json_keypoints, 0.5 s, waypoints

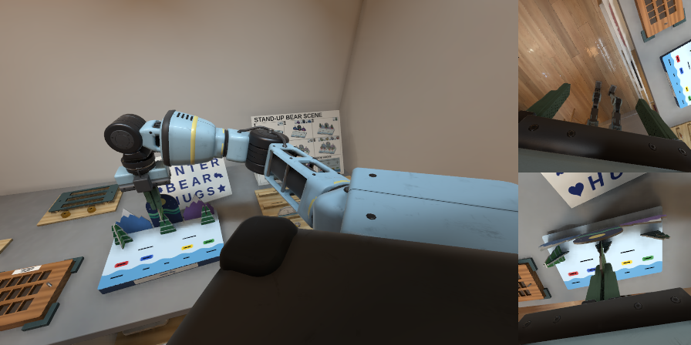R 552 -313 161, 0 1 -100, -71 -70 0, 2. L 493 125 331, 0 0 -100, 0 -100 0, 110. Base. Head -63 34. Camera 117 -79 540, 37 -74 -56, -89 -45 0
{"right": {"points": [552.2, -313.9, 281.1, 560.1, -305.4, 161.2, 544.2, -321.0, 161.1]}, "left": {"points": [493.0, 124.7, 451.3, 493.3, 59.6, 331.4, 493.3, 189.6, 331.3]}, "base": [0.0, 0.0, 0.000], "head": [-1.107, 0.594]}

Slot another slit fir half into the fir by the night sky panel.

{"right": {"points": [551.1, -314.2, 267.1, 559.1, -305.9, 147.2, 544.6, -320.2, 147.0]}, "left": {"points": [493.4, 124.8, 450.8, 493.6, 59.6, 330.8, 493.5, 189.6, 330.7]}}
